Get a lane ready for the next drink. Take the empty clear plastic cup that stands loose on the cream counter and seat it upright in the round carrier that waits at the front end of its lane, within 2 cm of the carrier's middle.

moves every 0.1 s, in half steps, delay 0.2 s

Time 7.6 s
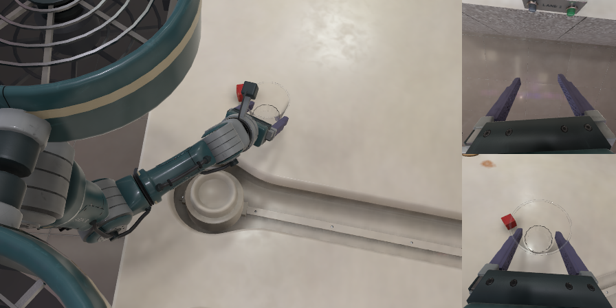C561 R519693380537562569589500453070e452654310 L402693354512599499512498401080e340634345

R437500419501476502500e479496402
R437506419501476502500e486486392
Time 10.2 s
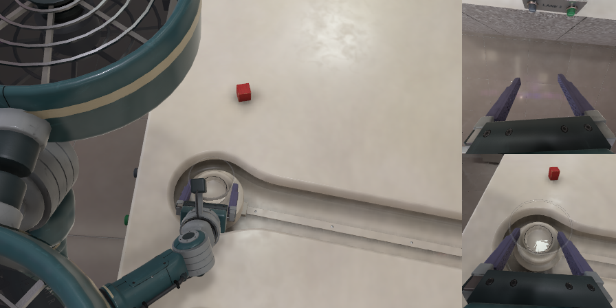C561 R492706345508562578599500490080e446648267 L402693354512599499512498401080e340634345

R497472464
R494458443e489464448
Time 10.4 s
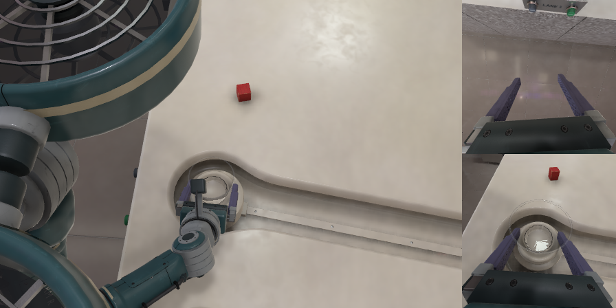C561 R492706344508562578599500490080e446648267 L402693354512599499512498401080e340634345

R493448431e492450433
R494442428e492440433
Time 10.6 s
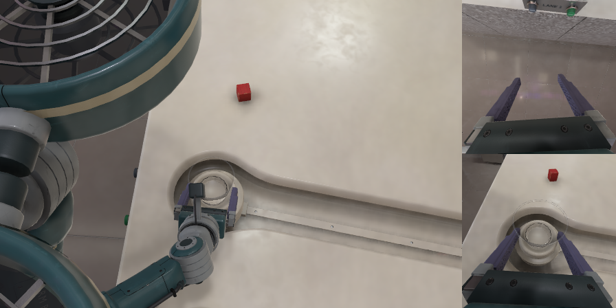C561 R491702340508562578599500490080e444646264 L402693354512599499512498401080e340634345

R494446433e488442444
R493452442e490446454
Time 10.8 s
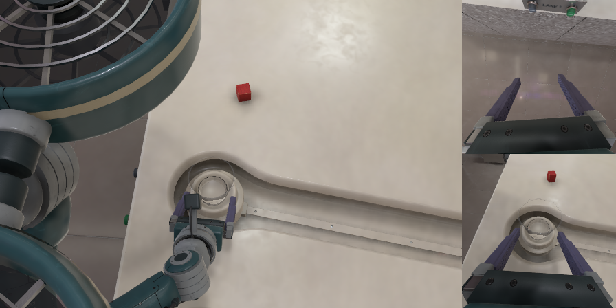C561 R491697332508562578599500489080e443641257 L402694354513599499512498401080e340634345

R495466460e493462470
R498484481
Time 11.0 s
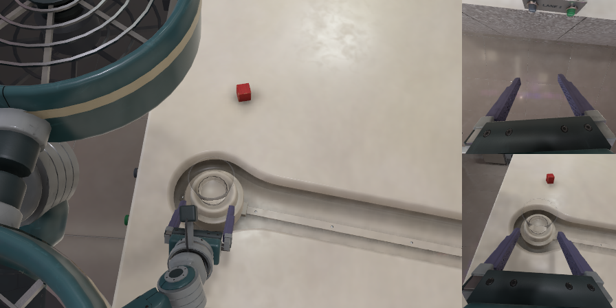C561 R490691325508562578599500489080e442635251 L402694354513599499512498401080e340634345

hold
hold
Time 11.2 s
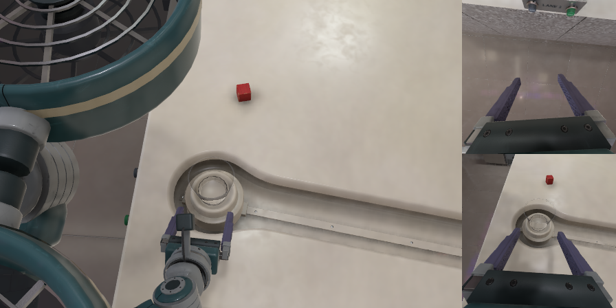C561 R489688322508562578599500489080e441630247 L402693354513599499512498401080e340634345

hold
hold
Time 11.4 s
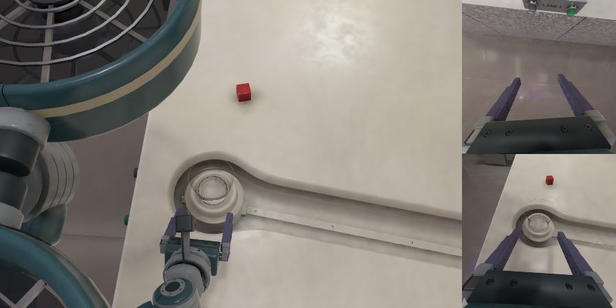C561 R489688322508562578599500490080e441630247 L402693354512599499512498401080e340634345

hold
hold
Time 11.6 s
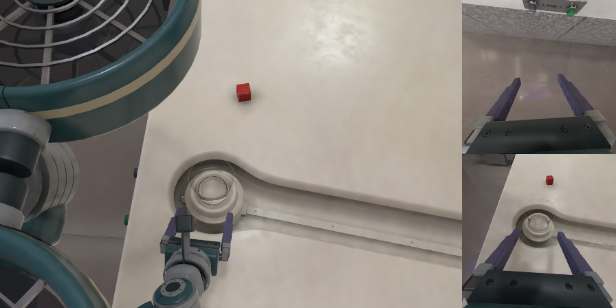C561 R489688322508562578599500490080e441630247 L402693354512599499512498401080e340634345

hold
hold
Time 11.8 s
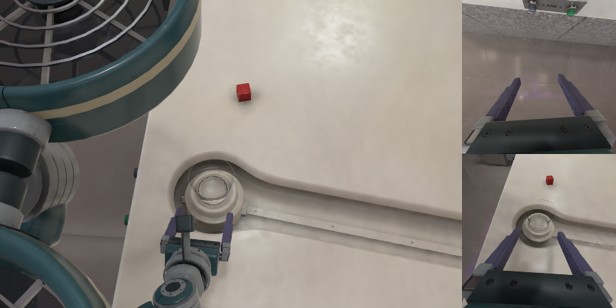C561 R489688322508562578599500490080e441630247 L402693354512599499512498401080e340634345

hold
hold
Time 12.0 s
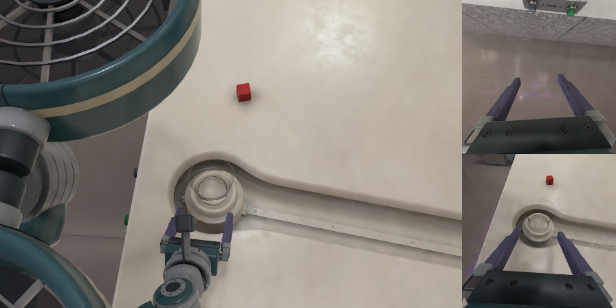C561 R489688322508562578599500490080e441630247 L402693354512599499512498401080e340634345

hold
hold
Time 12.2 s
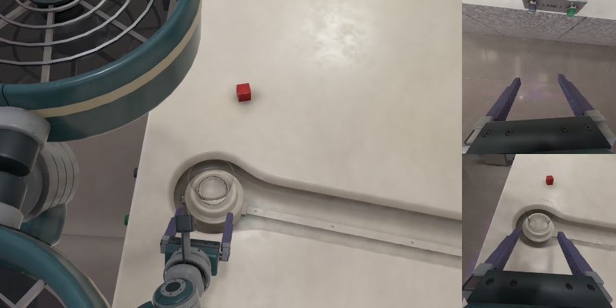C561 R489688322508562578599500490080e441630247 L402693354512599499512498401080e340634345

hold
hold
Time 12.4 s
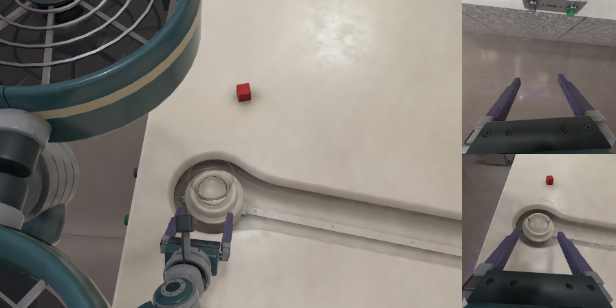C561 R489688322508562578599500490080e441630247 L402693354512599499512498401080e340634345

hold
hold
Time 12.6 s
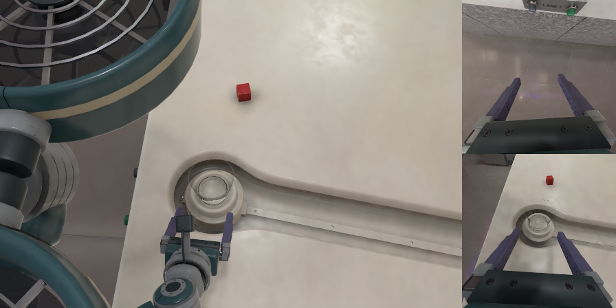C561 R489688322508562578599500490080e441630247 L402693354512599499512498401080e340634345

done
